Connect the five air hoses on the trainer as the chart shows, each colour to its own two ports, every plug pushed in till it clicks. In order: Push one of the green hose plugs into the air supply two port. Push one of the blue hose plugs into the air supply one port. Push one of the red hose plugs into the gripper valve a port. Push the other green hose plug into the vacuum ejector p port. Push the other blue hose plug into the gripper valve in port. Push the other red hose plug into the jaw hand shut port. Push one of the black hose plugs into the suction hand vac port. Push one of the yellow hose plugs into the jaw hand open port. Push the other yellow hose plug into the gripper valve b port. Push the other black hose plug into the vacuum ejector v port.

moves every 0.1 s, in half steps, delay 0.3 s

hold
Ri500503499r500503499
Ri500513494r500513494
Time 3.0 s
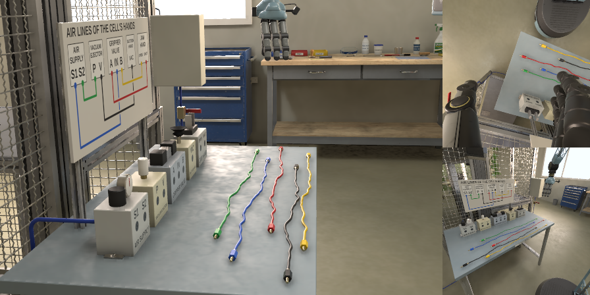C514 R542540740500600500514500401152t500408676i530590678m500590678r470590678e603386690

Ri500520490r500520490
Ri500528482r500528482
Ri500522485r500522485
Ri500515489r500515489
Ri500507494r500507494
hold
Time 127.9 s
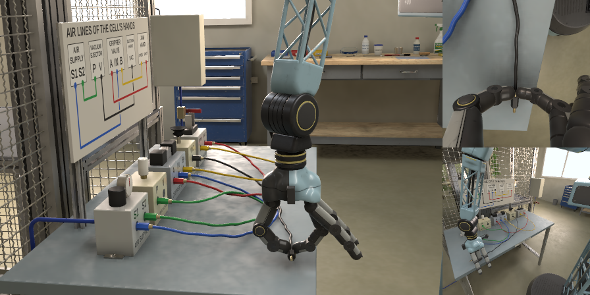C514 R533616509502600500599498488000t500486658i530619662m500509660r470620661e562437540

R442450592502560492500i500504497m500490494r500500499
R434472606502568492500
R430484608499570493500t500507496i500502498m500488493r500498501
R434490606499570493500e456494572
R435496606499570493500t500508495i500499500m500487492r500496503
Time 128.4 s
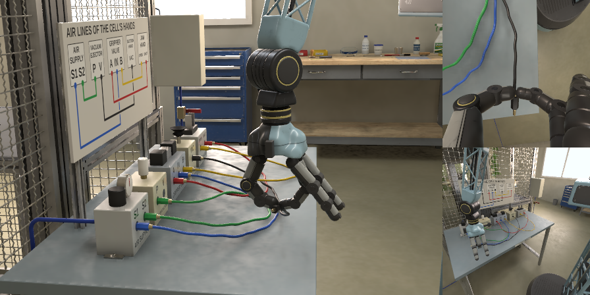C514 R523599524505600499589495455000t500486658i530617664m500509660r470615665e557422553

R435502606499570493500t500509495i500496502m500486492r500496503
R434510608498570495500i500494504
R433516607495568496500i500494504m500485491r500497502
R432522605495568496500t500510494i500495503m500484490e457528584
R434530595495560496500e463536571
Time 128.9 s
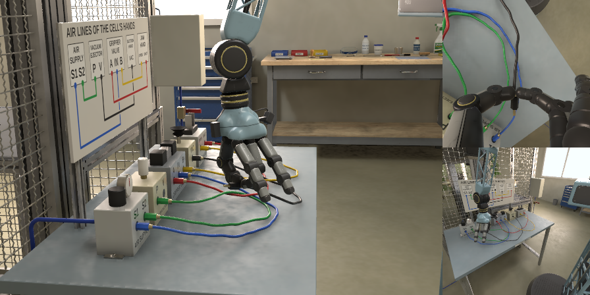C514 R507597551509599494546491411000t500486658i530615665m500509660r470612667e545423572

R437538576496548498500t500511493i500497502m500483489r500498501e468546558
R441540554497532501500t500512493m500482488r500498502e475550539
R448542530
R457534510i500498501m500480487r500498502
R464522505t500513492i500498502r500498501
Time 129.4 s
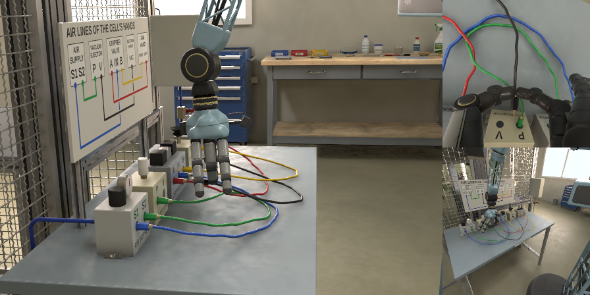C514 R490605574507599486495487401000t500487658i530608669m500509660r470609669e536434589

R474510503i500498502m500479486r500499500
R488504503500500500500
Rt500514491i500497501m500477485r500498501
hold
R500498500499500502500t500515490i500498501m500476483r500496502
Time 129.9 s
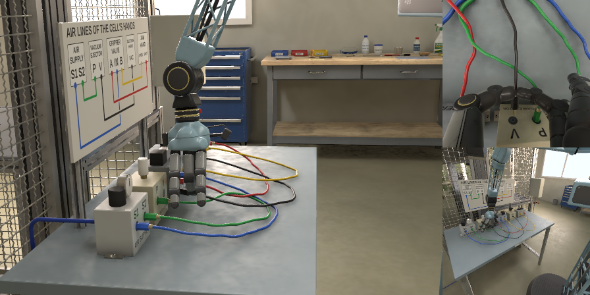C514 R480611577506599486492486401000t500487658i530606671m500509661r470606670e534442590

hold
Rt500516489i500498501m500475482r500497502
hold
Rt500517489i500497501m500474481r500498501
R495504502t500518488i500498501m500473480r500497501
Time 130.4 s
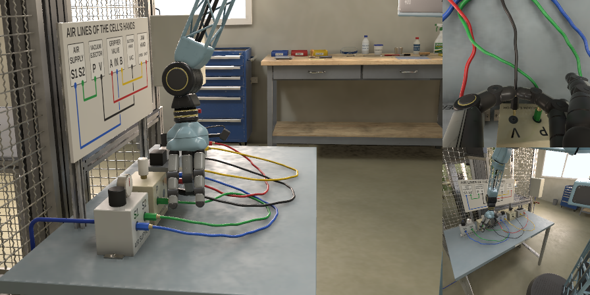C514 R480611577506599486492486401000t500487658i530603672m500509661r470603672e534442590

R481514502
R473516505i500498501m500471479r500498501
R476510504t500519487i500498501m500471478
R482502505
R486498502t500520486i500498501m500470476r500498501
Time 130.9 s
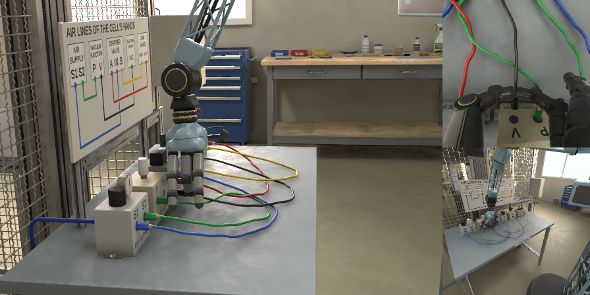C514 R478613577506599486492486401000t500487658i530600674m500509661r470599674e533445590

R488496501
R491496500500500504500i500497501m500468475r500497501
R491490500501502507500
R489482499502502510500
R490480497502502510500
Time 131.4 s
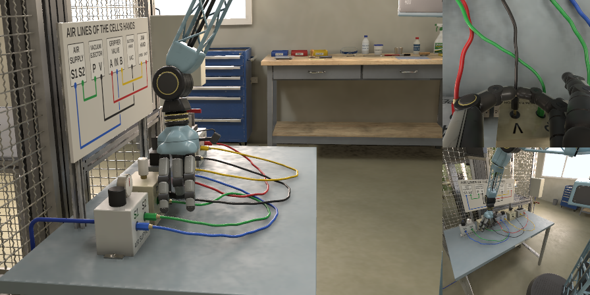C514 R474613577506599486492486401000t500487658i530598675m500509661r470597675e533447591

R490484497500500509500t500521485i500499501m500468474r500499501
hold
R490492502
hold
hold
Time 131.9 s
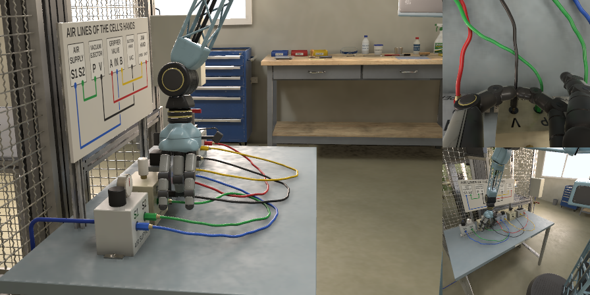C514 R474611577500599486492486401000t500487659i530595676m500508662r470595676e533443591

hold
hold
R488492501
R483490503
R480490504
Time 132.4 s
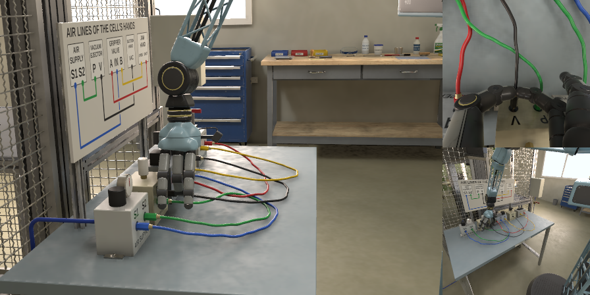C514 R473611577500599486492486401000t500487659i530594676m500508662r470594677e533443591

R476490504
R473490505
R473490505
R478492505t500522484
hold
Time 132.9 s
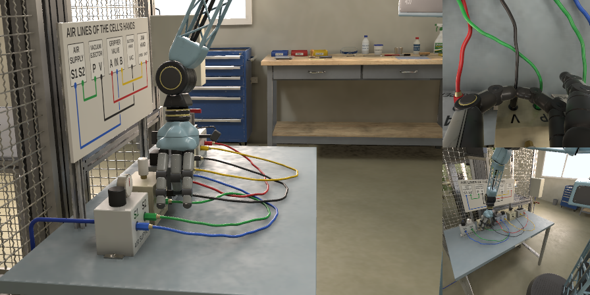C514 R472610577500599486492486401000t500487659i530594676m500508662r470594677e533444591

hold
hold
hold
R490494502
R498500499
R501500498
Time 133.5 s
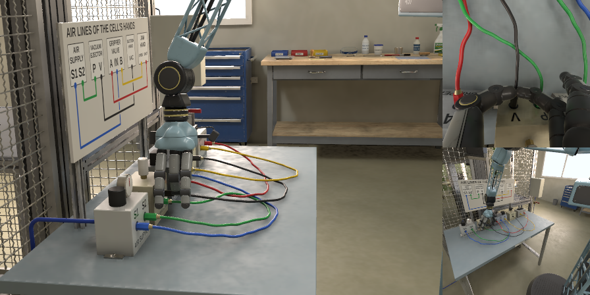C514 R472611577500599486492486401000t500488660i530594676m500509662r470594677e533444591

R503498499
hold
hold
R503498499
hold
R503498499
